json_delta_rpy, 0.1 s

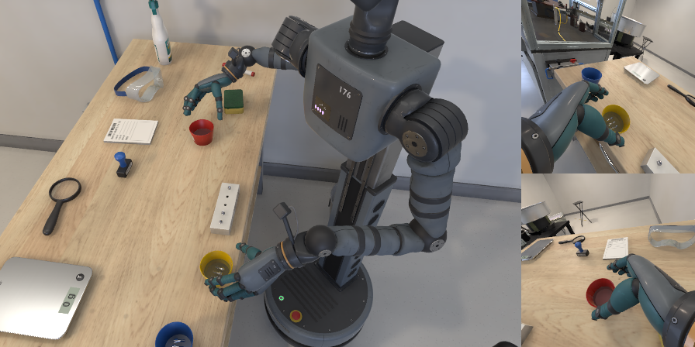R 201 -426 944, 58 49 -65, 64 -76 0, 92, tips 15 -8 124, 21 98 127, 4 101 125, -12 101 122, -28 99 105. L 424 38 943, 28 -75 -60, -94 -35 0, 94, tips 15 8 124, 21 -101 125, 4 -101 125, -13 -101 122, -28 -101 104. Camera 604 402 1718, -39 -52 -76, -80 60 0

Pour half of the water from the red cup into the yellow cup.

{"right": {"position": {"x": -6.9, "y": -5.9, "z": 14.7}}, "left": {"position": {"x": -3.3, "y": 9.6, "z": 14.4}}}
